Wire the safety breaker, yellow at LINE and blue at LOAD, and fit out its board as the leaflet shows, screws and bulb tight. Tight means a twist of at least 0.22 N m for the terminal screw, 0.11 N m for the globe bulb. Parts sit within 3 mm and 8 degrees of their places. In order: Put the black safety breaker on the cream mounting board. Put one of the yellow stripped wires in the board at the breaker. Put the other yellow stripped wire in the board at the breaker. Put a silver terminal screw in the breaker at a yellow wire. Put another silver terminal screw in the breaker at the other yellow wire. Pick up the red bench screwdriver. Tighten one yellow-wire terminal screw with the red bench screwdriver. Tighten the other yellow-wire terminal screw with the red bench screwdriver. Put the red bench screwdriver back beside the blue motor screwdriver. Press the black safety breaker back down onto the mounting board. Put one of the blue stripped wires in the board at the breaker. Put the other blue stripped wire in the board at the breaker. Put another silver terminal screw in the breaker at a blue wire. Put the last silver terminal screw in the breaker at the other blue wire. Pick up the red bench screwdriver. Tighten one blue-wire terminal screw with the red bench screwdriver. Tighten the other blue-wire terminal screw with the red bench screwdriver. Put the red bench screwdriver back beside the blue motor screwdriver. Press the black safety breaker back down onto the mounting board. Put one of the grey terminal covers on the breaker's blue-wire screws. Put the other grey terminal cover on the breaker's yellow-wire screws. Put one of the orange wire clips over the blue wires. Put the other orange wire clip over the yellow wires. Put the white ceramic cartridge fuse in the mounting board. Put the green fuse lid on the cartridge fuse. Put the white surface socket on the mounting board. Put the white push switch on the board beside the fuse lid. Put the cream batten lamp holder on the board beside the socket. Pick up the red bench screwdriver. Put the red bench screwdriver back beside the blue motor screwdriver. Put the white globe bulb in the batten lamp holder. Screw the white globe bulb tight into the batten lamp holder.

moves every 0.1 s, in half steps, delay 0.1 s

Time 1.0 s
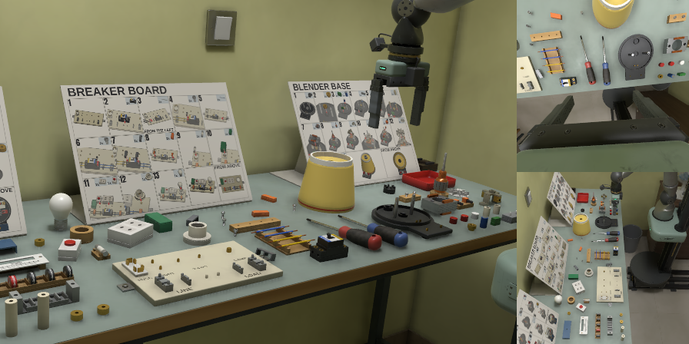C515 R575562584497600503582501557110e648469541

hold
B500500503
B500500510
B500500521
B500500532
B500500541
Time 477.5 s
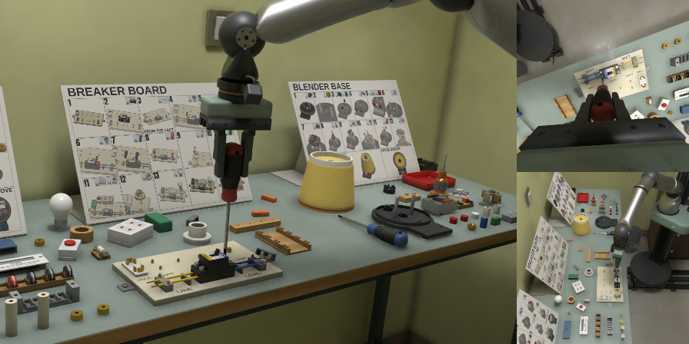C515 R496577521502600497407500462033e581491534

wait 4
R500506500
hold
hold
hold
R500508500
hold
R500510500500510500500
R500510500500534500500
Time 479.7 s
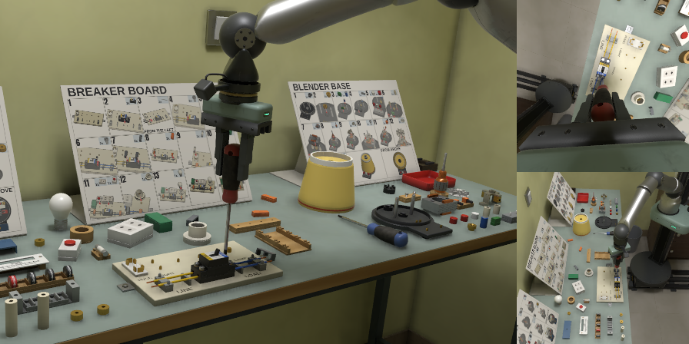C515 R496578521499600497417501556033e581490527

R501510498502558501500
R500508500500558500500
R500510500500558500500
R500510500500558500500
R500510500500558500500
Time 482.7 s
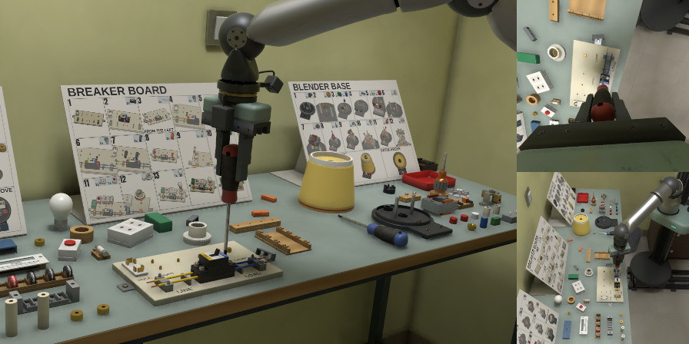C515 R496578522501600503579500439033e580492506

R498508499501558498500
R498510499501558498500
R502504501500546500500
R502500501500518500500
R502498501500498500500
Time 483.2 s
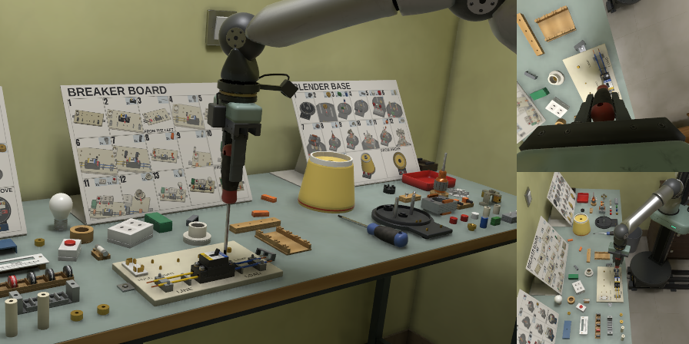C515 R496578522502600501535500406033e580493502

R498498499501492498500
R498496499501494498500
hold
R501496498
R501494498
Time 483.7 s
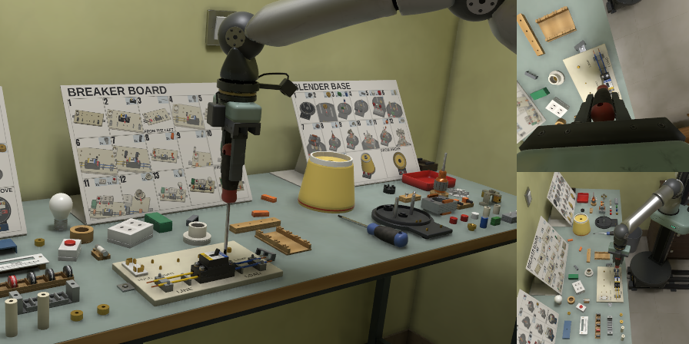C515 R496578522503600502538500407033e580493502

R500494500
hold
hold
hold
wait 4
R500500500500496500500
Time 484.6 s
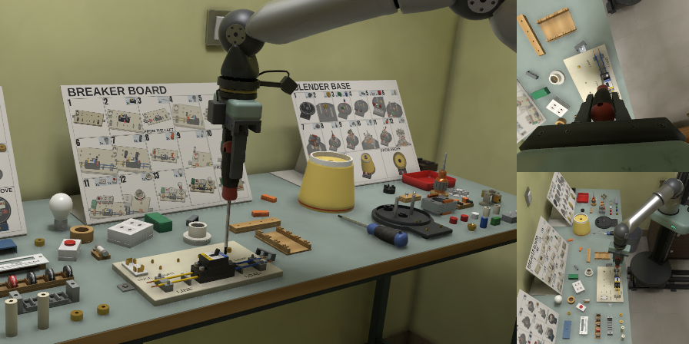C515 R496577522503600502538500407033e580493502

R500500500500466500500
R500500500500430500500
R502500501499414502500
R502498501499412502500
R500498500500412500500
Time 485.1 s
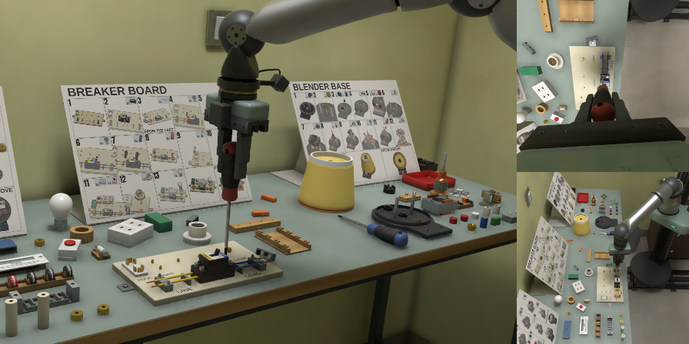C515 R496577522502600502574500432033e581491505

R502500501500412500500
R500500500500412500500
R500498500500412500500
R500498500500410500500
R502498501500410500500
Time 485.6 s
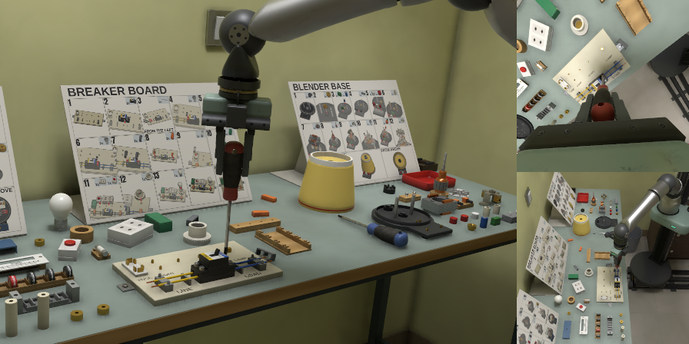C515 R495577522499600503599501510031e581490511

R500500500500412500500
R500502500500412500500
R502500501500412500500
R500498500500412500500
R498500499501410498500
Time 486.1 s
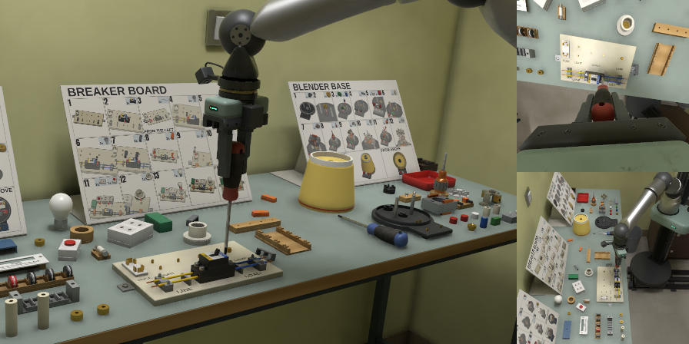C515 R495577522497600501558501582031e581488517

R498500499501410498500
R500500500500412500500
R502500501499412502500
R500500500500412500500
R500500503500410500500
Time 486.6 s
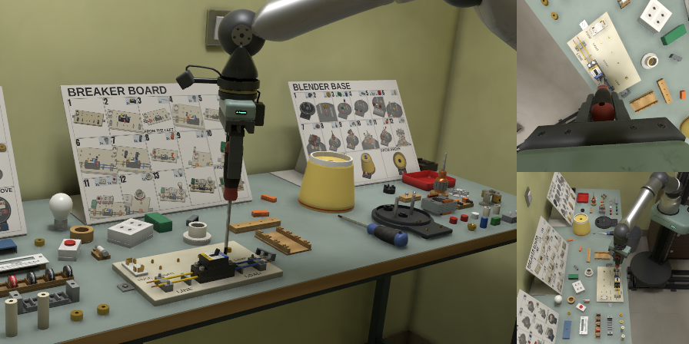C515 R496577521497600499476501597031e581489522

R500500500500410500500
R500498500500412500500
R498500499500412500500
R497500500500412500500
R499498502500412500500
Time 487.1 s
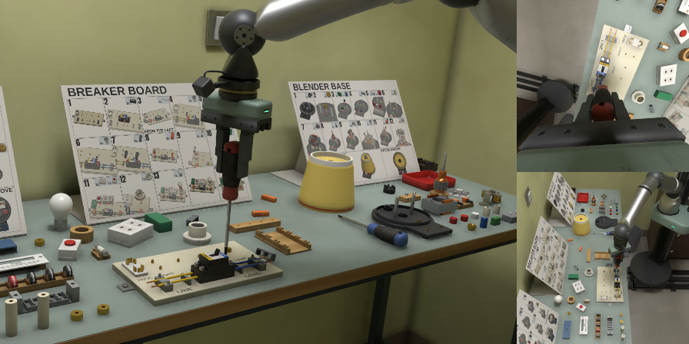C515 R496577521499600497411501546031e581489528

R500498500500410500500
R500500500500410500500
R503500500499416502500
R502500501499446502500
R500498500500480500500
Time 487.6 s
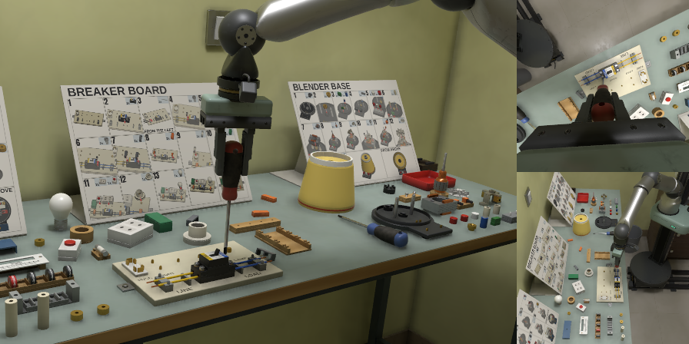C515 R497577521501600497407500464031e581490534

hold
hold
hold
R500502500
R500504500
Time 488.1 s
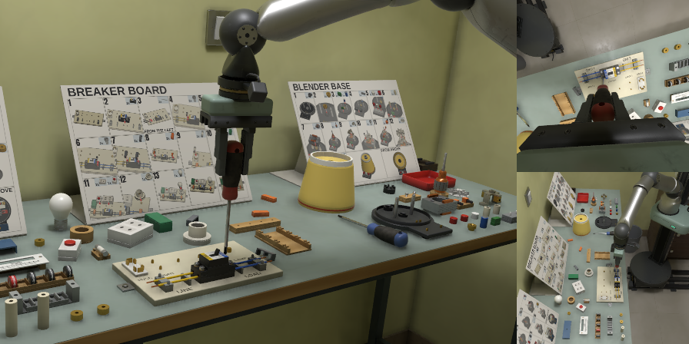C515 R497577521502600497410500456031e581491534

R500504500
R500506500
R500506500
R500506500
R500504500
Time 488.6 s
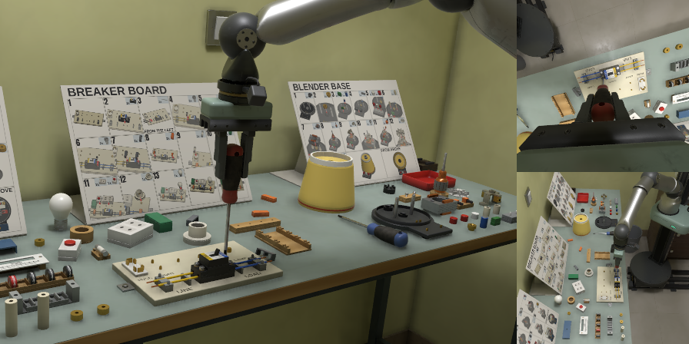C515 R497578521502600497410500456031e581491535

R500506500
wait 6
R500508500
hold
R500510500500510500500
R500510500500534500500
R500510500500550500500
R500510500500556500500
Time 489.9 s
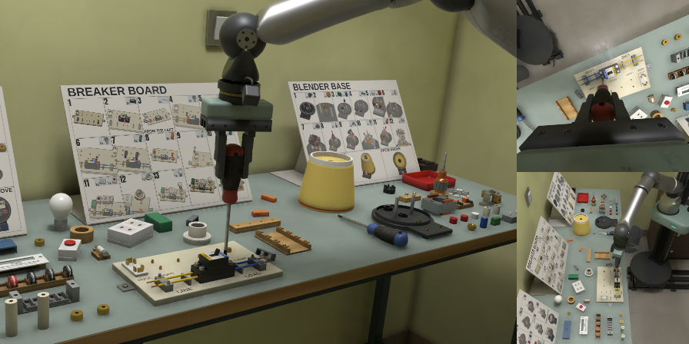C515 R497578521501600497404500472031e581491534

R500508500500558500500
R500510500500558500500
R500510500500558500500
R500510500500558500500
R500508500500558500500
